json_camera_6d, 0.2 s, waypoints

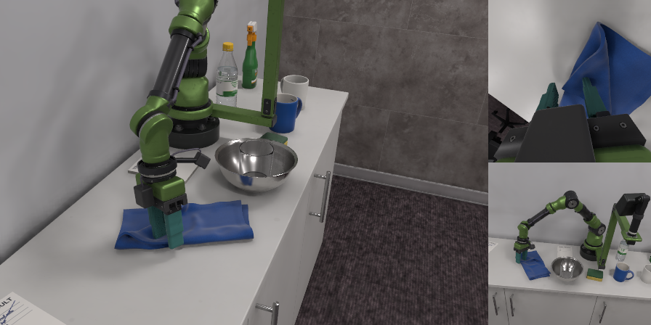R -145 138 926, 7 93 37, -66 -23 72, 45. Camera 1332, 4 -87 -48
{"arm": {"position": [-0.145, 0.138, 0.926], "rotation": [-0.752, 0.290, -0.592, -0.655, -0.233, 0.719], "gripper": 0.045}}

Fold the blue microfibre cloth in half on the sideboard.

{"arm": {"position": [-0.146, 0.140, 0.924], "rotation": [-0.752, 0.286, -0.594, -0.656, -0.236, 0.717], "gripper": 0.044}}
